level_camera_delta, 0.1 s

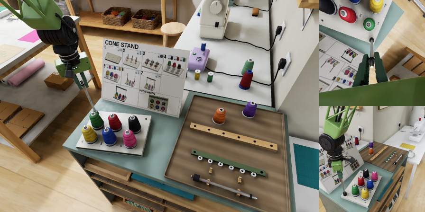R -335 494 581, -1 100 1, -89 0 -45, 14. Camera 683, -4 73 68, 100 6 0

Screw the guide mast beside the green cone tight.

R500500500500502500486
